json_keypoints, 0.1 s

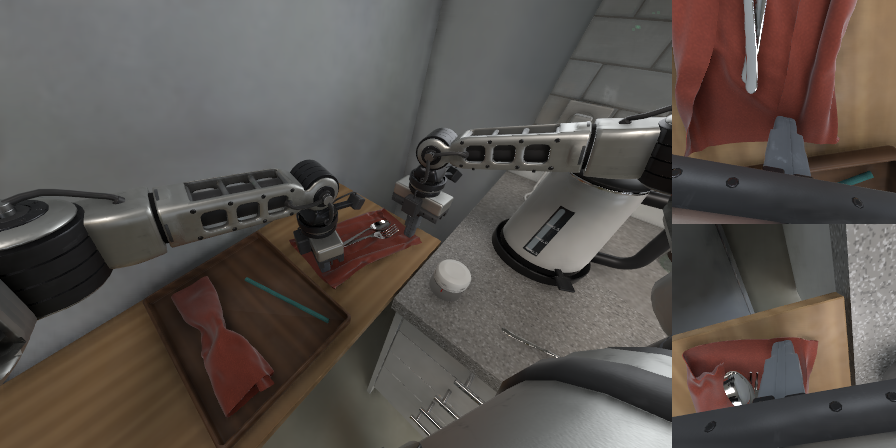R 428 -347 14, -2 5 -100, -93 -37 0, 0. L 411 -124 14, 0 -5 -100, -100 -1 0, 0. Base. Head -22 45. Camera 115 -30 445, 66 -27 -71, -37 -93 0
{"right": {"points": [429.9, -352.7, 134.1, 437.0, -343.1, 14.2, 418.4, -350.5, 14.2]}, "left": {"points": [410.7, -117.4, 134.0, 401.0, -123.7, 14.2, 421.0, -123.5, 14.2]}, "base": [0.0, 0.0, 0.000], "head": [-0.384, 0.785]}

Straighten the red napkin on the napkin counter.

{"right": {"points": [424.4, -355.5, 132.0, 431.2, -345.7, 12.2, 412.4, -353.2, 12.2]}, "left": {"points": [403.7, -119.0, 133.0, 393.7, -125.2, 13.2, 413.7, -125.0, 13.2]}, "head": [-0.383, 0.785]}
